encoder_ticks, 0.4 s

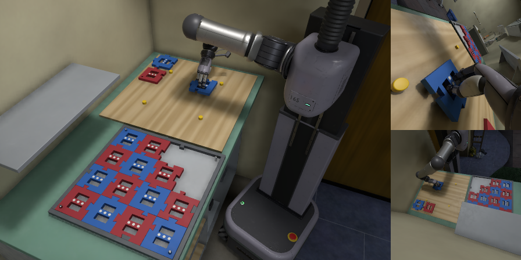R joints 116 66 -81 101 -97 100 -8, 27 -462 858, 14 -2 -99, 92 37 12, 10, tips 14 34 104, 18 58 106, 3 57 107, -8 34 54. Torso joints 767. Base. Camera 926 250 1655, -55 -47 -69, -65 76 0
3364,2798,1127,3201,946,3187,1963,10,14,34,104,18,58,106,3,57,107,-8,34,54,767,0,0,2048

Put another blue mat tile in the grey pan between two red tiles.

3365,2696,1123,3260,968,3197,2005,0,15,53,96,17,49,104,4,48,104,-8,34,53,767,0,0,2048
